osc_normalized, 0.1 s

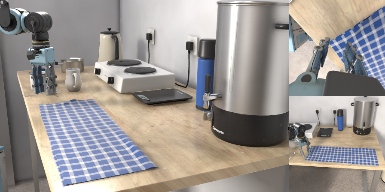R 712 90 950, 1 0 -100, 100 -4 1, 46. Camera 1556 -955 1273, -36 89 -26, 93 38 0

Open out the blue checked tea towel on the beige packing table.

[-0.007, 0.012, -0.006, 0.000, 0.000, 0.000, 0.24]
